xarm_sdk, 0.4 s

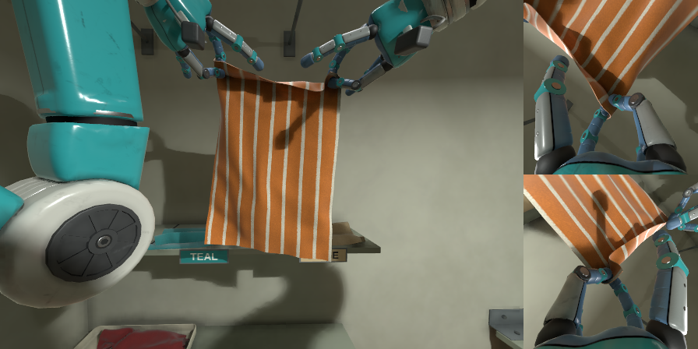R 490 -104 1497, 69 67 -29, 21 19 96, 0, tips 0 -7 120, 75 0 122, 0 3 118, -76 0 121. L 486 96 1516, 91 -33 -27, -20 21 -96, 0, tips 0 5 120, 75 0 122, 0 -3 119, -83 0 119. Base. Head 3 2. Camera 167 5 1338, 100 5 -4, 5 -100 0
right.set_servo_cartesian([489.9, -103.7, 1497.2, 106.6, -0.4, 133.9])
right.set_gripper_position(0)
right.move_thumb(0.0, -7.5, 120.2)
right.move_index(75.3, 0.0, 121.6)
right.move_middle(0.0, 2.7, 117.9)
right.move_ring(-75.5, 0.0, 121.5)
left.set_servo_cartesian([485.6, 95.6, 1516.0, -105.6, 7.1, -112.1])
left.set_gripper_position(0)
left.move_thumb(0.0, 5.0, 120.4)
left.move_index(75.4, 0.0, 121.8)
left.move_middle(0.0, -3.0, 118.6)
left.move_ring(-82.6, 0.0, 119.1)
base.move(0.0, 0.0, 0.0)
head.move(3.0, 2.1)

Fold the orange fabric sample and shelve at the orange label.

right.set_servo_cartesian([488.1, -98.8, 1519.2, 105.9, 0.1, 128.3])
right.move_thumb(0.0, 13.2, 103.7)
right.move_index(75.0, 0.0, 121.7)
right.move_middle(0.0, -23.2, 93.9)
right.move_ring(-75.2, 0.0, 121.6)
left.set_servo_cartesian([485.1, 103.6, 1518.8, -105.2, 2.1, -108.8])
left.move_thumb(0.0, -16.9, 102.2)
left.move_index(75.5, 0.0, 122.3)
left.move_middle(0.0, 24.7, 91.9)
left.move_ring(-84.0, 0.0, 117.5)
base.move(-0.1, 0.0, 0.0)
head.move(3.0, 2.2)
